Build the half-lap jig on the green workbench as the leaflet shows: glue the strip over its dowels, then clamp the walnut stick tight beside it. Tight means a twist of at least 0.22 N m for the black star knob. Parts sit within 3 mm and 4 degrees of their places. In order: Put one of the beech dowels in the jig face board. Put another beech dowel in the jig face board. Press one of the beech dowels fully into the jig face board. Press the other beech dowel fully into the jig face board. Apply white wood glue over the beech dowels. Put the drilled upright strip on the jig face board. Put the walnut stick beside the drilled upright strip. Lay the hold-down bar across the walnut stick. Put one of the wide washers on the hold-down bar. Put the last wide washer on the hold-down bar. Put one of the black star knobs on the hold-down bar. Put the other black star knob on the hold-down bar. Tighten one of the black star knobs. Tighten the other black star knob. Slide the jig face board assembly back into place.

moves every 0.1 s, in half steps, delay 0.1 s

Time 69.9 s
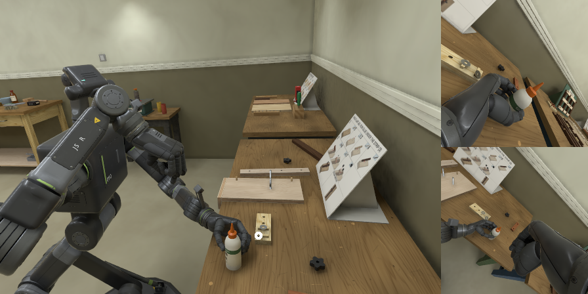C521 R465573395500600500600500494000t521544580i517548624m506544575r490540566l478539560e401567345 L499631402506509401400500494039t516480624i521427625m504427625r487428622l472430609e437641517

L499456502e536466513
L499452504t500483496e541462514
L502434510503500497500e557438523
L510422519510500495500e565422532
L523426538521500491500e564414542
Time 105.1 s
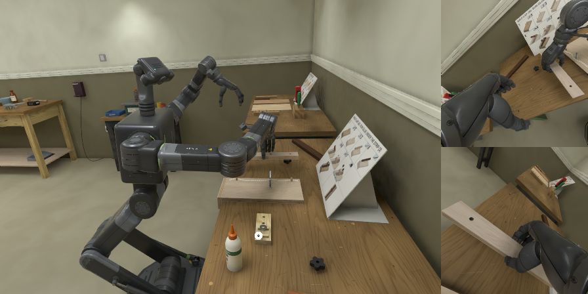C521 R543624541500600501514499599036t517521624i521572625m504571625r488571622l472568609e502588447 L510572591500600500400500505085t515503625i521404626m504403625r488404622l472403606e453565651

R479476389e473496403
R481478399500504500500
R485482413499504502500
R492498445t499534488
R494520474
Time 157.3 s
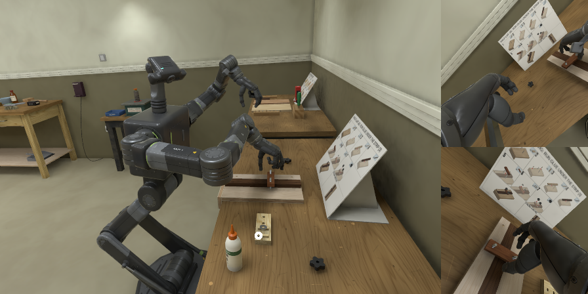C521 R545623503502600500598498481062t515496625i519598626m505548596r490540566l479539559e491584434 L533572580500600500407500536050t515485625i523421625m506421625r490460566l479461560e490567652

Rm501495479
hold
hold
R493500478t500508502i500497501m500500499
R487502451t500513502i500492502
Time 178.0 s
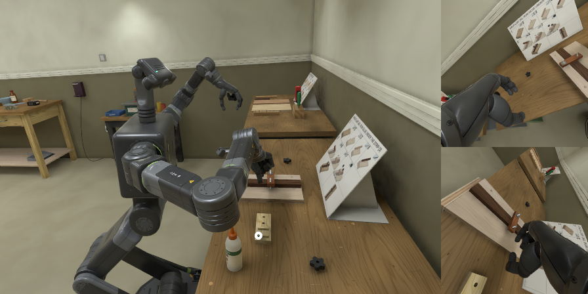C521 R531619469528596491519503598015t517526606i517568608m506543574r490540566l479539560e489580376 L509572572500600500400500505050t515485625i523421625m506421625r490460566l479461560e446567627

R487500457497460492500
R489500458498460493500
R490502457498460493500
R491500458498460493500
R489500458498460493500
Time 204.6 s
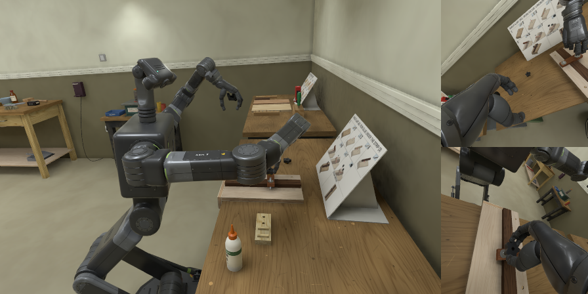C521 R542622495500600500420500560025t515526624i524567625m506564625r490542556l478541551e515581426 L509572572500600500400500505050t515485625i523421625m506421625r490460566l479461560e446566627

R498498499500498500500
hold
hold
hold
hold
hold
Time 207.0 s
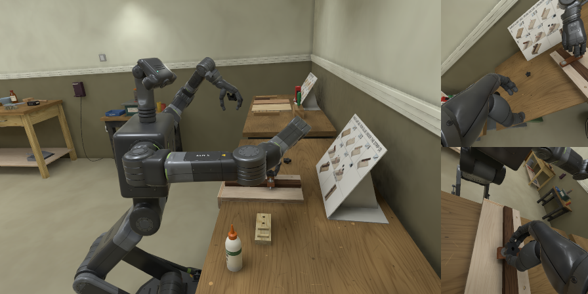C521 R542624496500600500420500559025t515526624i524567625m506564625r490543556l478542551e515582427 L509572572500600500400500505050t515485625i523421625m506421625r490460566l479461560e446566627

R500510497
R500512497
R498512499
R498512499t501521494m501494498
hold
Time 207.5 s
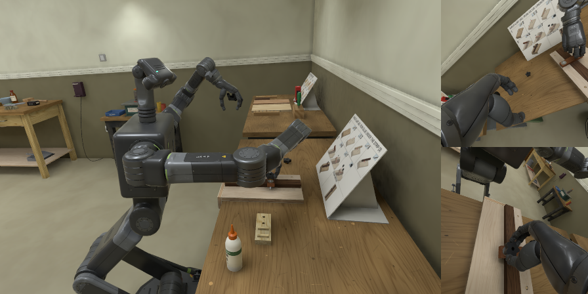C521 R543627496499600500420500559025t516526624i524567625m506564625r490543556l478542551e515583427 L509572572500600500400500505050t515485625i523421625m506421625r490460566l479461560e446566627

R498502499501502498500
R500502497500514500500e499496483
R500500497500528500500e496496470
R501500498500536500500e493498465
R501500498500536500500
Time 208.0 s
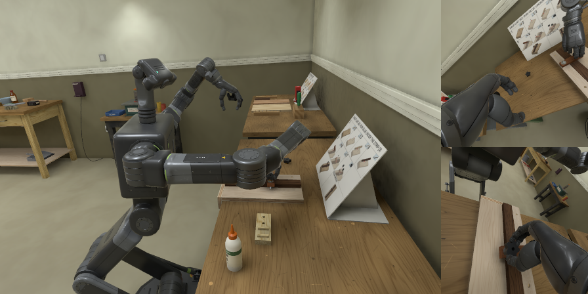C521 R543627496499600500428500569026t515526624i524567626m506564625r490543556l478542551e514583422 L509572572500600500400500505050t515485625i523421625m506421625r490460566l479461560e446566627

R501502498501536498500
R501502498501536498500
R501502498500538500500
R500502500500538500500
R500502500500536500500e492490469
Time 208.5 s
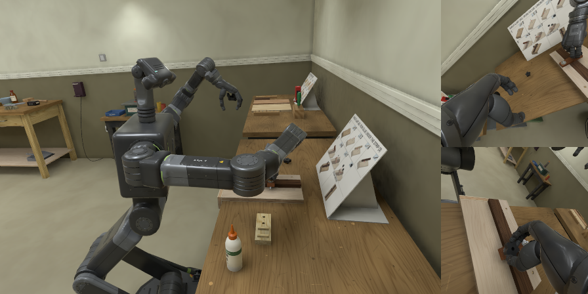C521 R543628496499600500450499587026t515526624i524567626m506564625r490543556l478542551e512584415 L509572572500600500400500505050t515485625i523421625m506421625r490460566l479461560e446566627

R501502498500536500500
R501502498500536500500
R501502498500536500500
R501502498500536500500
R500502500501534498500
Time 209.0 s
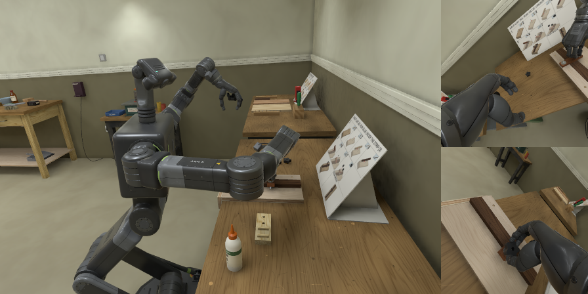C521 R543628496499600500483500599025t515525624i524567625m506564625r490543556l478542551e510581406 L509572572500600500400500505050t515485625i523421625m506421625r490460566l479461560e446567627

R500500500501522498500
hold
R500502500500502500500
hold
hold
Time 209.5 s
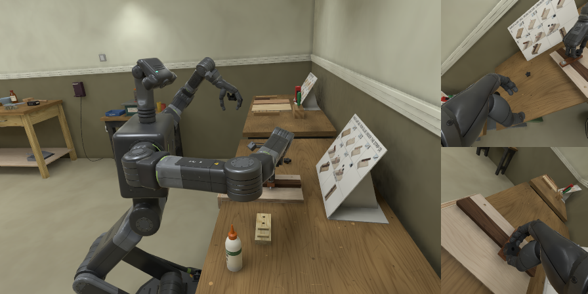C521 R543628496500600501496499600026t515525624i524567625m506564625r490543556l478542551e509580404 L509572572500600500400500505050t515485625i523421625m506421625r490460566l479461560e446567627

Rt502511498i499493498m500497499
Rt501500500i500499500m500499500
Rt500499500i500501500m500501500
Rt500499500i500502500m500502500
Rt500499500i499503500m500503500
Rt500498500i500503500m500504500
Rt500493500i500508500m500511500r500498503l500499501
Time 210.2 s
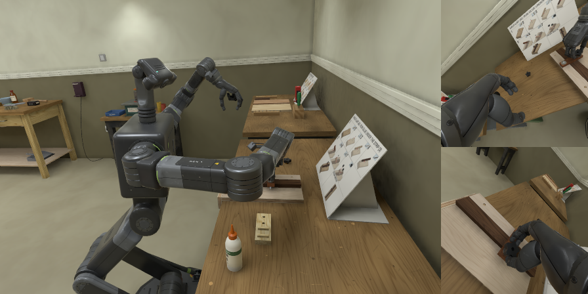C521 R543628496500600501496499600033t515521625i524571626m506567625r490543556l478542551e509580404 L509572572500600500400500505050t515485625i523421625m506421625r490460566l479461560e446567627

Rt500490499i500508499m500511500r501497504l501497503
Rt500494500i500506500r500498507l501498505
Rt500499500m500504500
Rr500499503l500500502
Rr500500502l500500502
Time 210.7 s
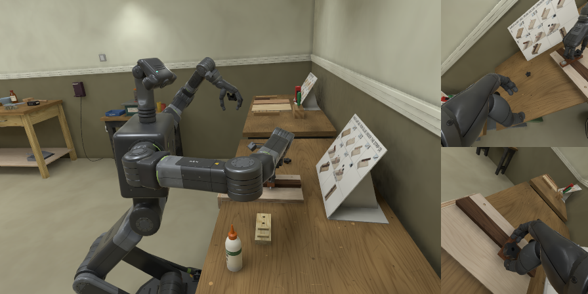C521 R543628496500600501496499600049t515515624i524579626m506578625r490540564l479539557e509580404 L509572572500600500400500505050t515485625i523421625m506421625r490460566l479461560e446566627

Rr500500502
Rl500500502
Rr500500502l500500502
Rr500500501
R500488497
R497468497
R498450499e500468503
R497438500
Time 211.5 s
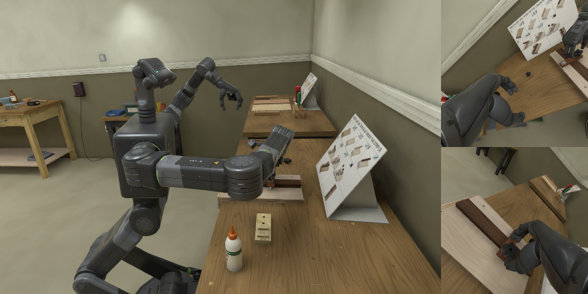C521 R543623496500600501497499600049t515515624i524579626m506578625r490540566l478539559e509577404 L509572572500600500400500505050t515485625i523421625m506421625r490460566l479461560e446567627

R498438499
R497446497
R497464497
R497482497
hold
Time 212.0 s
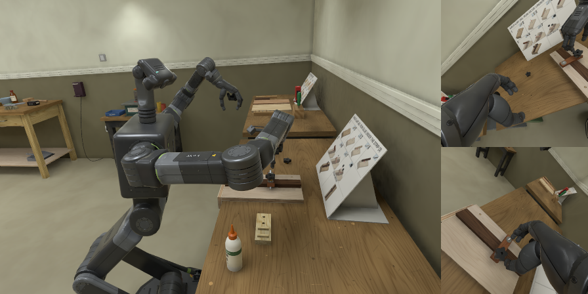C521 R543612496500600501496499600049t515515624i524579626m506578625r490540566l478539559e508572405 L509572572500600500400500505050t515485625i523421625m506421625r490460566l479461560e446567627

hold
hold
B501506499
B502517496
B503529493
R499500510497500500500 B504539492
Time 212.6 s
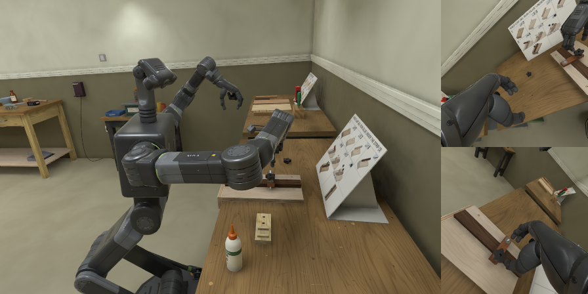C521 R543612498500600501497499600049t515515624i524579626m506578625r490540566l478539559e508572408 L510572575500600501400500506050t515485625i523421625m506421625r490460566l479461560e447567630

B505546490
B506552489
B506555488
B506554488
B505551489
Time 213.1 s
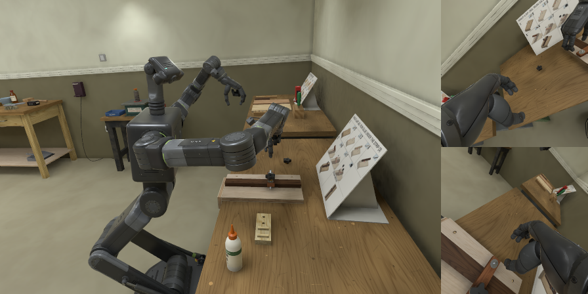C521 R547612525500600500502500600049t515515624i524579626m506578625r490540566l478539559e507572436 L517573603500600500401500510050t515485625i523421625m506421625r490460566l479461560e457567661

B505545490
B504538491
B503527494
B501516497
hold
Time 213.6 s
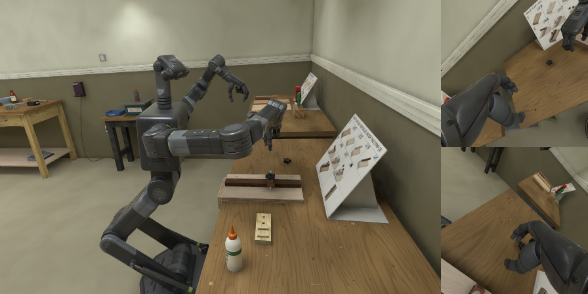C521 R549612540500600500505500600049t515515624i524579626m506578625r490540566l478539559e507572451 L522573619500600500401500513050t515485625i523421625m506421625r490460566l479461560e464566678

hold
hold
hold
hold
hold
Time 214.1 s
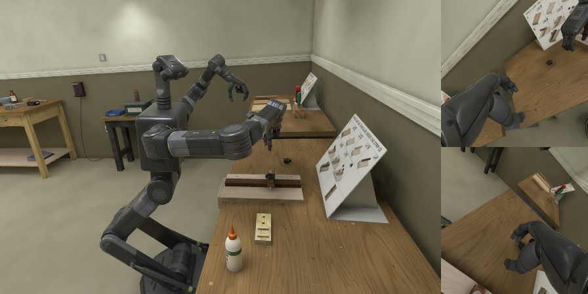C521 R549612539500600500505500600049t515515624i524579626m506578625r490540566l478539559e507572452 L521572618500600500401500513050t515485625i523421625m506421625r490460566l479461560e463567678

hold
hold
R512496508500508500500t500498500i500501500m500502500
R530496523500516500500t500496500i500504500m500504500
R548494539500524500500 L499498502
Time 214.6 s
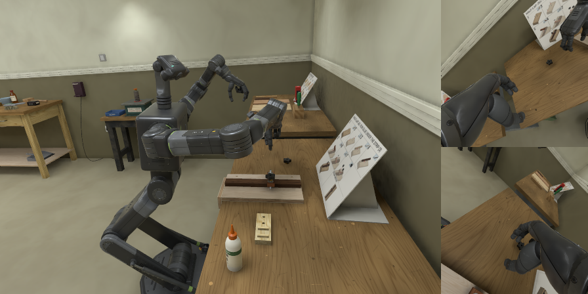C521 R551612541500600500508500600050t515514624i524579626m506579625r490540566l478539559e508571452 L521572618500600500401500513050t515485625i523421625m506421625r490460566l479461560e463567678

R559496548500530500500
R565498553501536498500
R568502553501536498500e518484568
R565508551500536497500
R562520548500534497500
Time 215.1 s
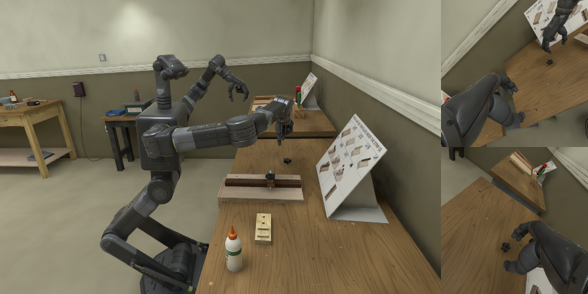C521 R569612555499600500539500592056t515512624i524582626m506582625r490540566l478539559e514568471 L521572618500600500401500513050t515485625i523421625m506421625r490460566l479461560e463566678

R547540538500526497500
R530554523501518498500
R513566509
R503568500
R498558499e504524501
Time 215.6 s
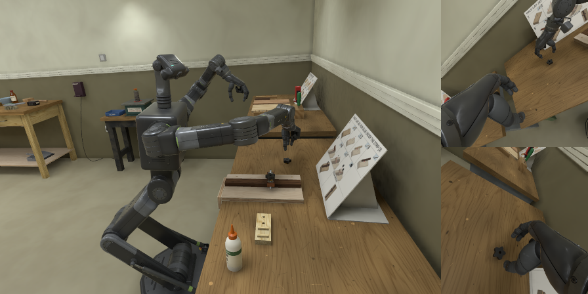C521 R576627561499600500551500586056t515512624i524582626m506582625r490540566l478539559e516575479 L521572618500600500401500513050t515485625i523421625m506421625r490460566l479461560e463566678

R497546500e503516503
R497532500
R497522497
R495514496
hold
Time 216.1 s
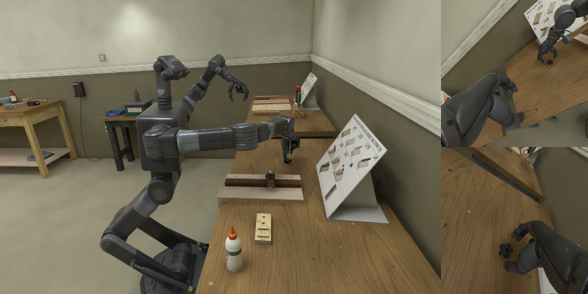C521 R576635561500600500551500586056t515512624i524582626m506582625r490540566l478539559e516578479 L521572618500600500401500513050t515485625i523421625m506421625r490460566l479461560e463567678

hold
hold
L497498497
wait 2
R497510500
R497520503
R497524503
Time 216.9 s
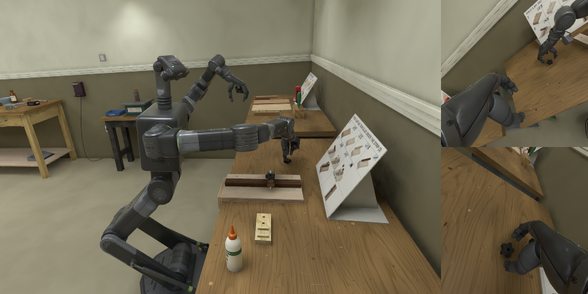C521 R576638562500600500551500586056t515512624i524582626m506582625r490540566l478539559e516580480 L521572618500600500401500513050t515485625i523421625m506421625r490460566l479461560e463567678

R497522500
R498518499
R498512499
R498504499
hold
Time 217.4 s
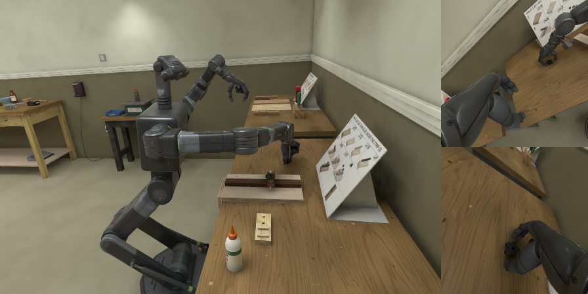C521 R576642562500600500551500586056t515512624i524582626m506582625r490540566l478539559e517582480 L521572618500600500401500513050t515485625i523421625m506421625r490460566l479461560e463567678

hold
Rt500504500i500497500m500497500
Rt500506500i500495500m500495500
Ri500495500
Rt500505500i500495500m500495500
Rt500504500i500494500m500495500
Rt500504500i500494500m500495500
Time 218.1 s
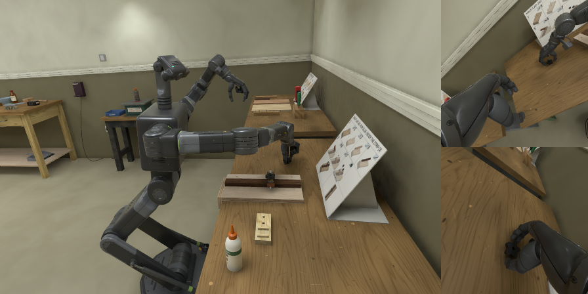C521 R576642562500600500551500586045t515517624i524577626m506577625r490540566l478539559e516583480 L521572618500600500401500513050t515485625i523421625m506421625r490460566l479461560e463567678

Rt500504500i500494500m500495500
Rt500504500i500494500m500496500
Rt500504500i500494500m500496500
Rt500505500i500494500m500496500
Rt500500499i500498500m500495500
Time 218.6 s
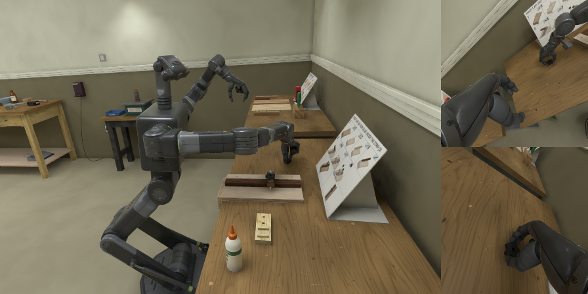C521 R576642562500600500551500586031t515523625i524567626m506570625r490540566l478539559e517583480 L521572618500600500401500513050t515485625i523421625m506421625r490460566l479461560e463567678

Rt500505499i499497499m500498499
Rt501514497i499494498m500495498r500500497l501500498
Rt502523494i498491497m500493497
R497498497t502522494i499491497m500491497r500500497l501500497
Rt502521494i498489497m500489496r500500497l501500497
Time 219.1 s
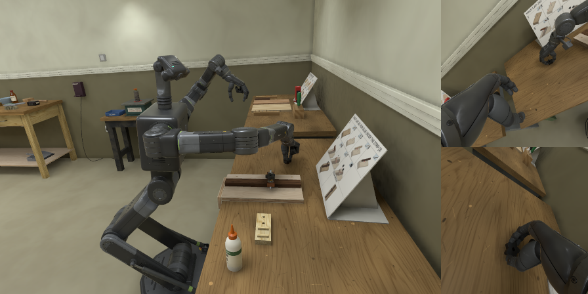C521 R576642562500600500551500586026t515526624i524565625m506569625r490540564l479539558e517583480 L521572618500600500401500513050t515485625i523421625m506421625r490460566l479461560e463567678

R498492499t501520494
R498484499i498490497r500500497l500500498
R498474499r500500497l500500498
R497468497
R492458491r500501497l500501498
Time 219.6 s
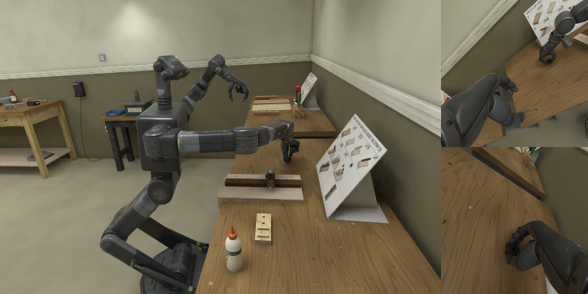C521 R576639562500600500551500586026t515526624i524564625m506569625r490540559l479539554e516581480 L521572618500600500401500513050t515485625i523421625m506421625r490460566l479461560e463567678

R487446481e496462480
R476442461e490458454
R460450433500498500500r500501499l500501499e482464423
R448464413500496500500e473476405
R446468403500494500500e465478400
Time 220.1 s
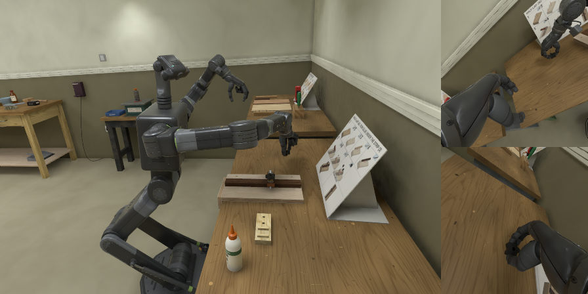C521 R570627552500600500550500586026t515526624i524564625m506569625r490541557l479541552e512572464 L521573618500600500401500513050t515485625i523421625m506421625r490460566l479461560e463567678

R443468403r500501499l500501499
R442470405499496502500
R441468406499494502500
R439470405500494503500
R441474409500496503500e436494418
